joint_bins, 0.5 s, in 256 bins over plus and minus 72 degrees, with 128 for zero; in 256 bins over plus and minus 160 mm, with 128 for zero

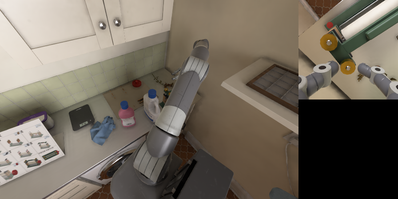R joints 80 56 11 49 -32 91 -136, 263 -696 223, 7 5 -100, 81 59 9, 33, tips 0 -29 176, 30 122 159, 0 27 178, -30 124 157. Torso joints 905. Base. Head -49 49. Camera -9 98 861, 43 -49 -76, -75 -66 0

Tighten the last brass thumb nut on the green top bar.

127 126 125 131 131 124 144 34 128 133 128 128 127 128 128 122 128 128 129 127 128 128 128 128 128 128
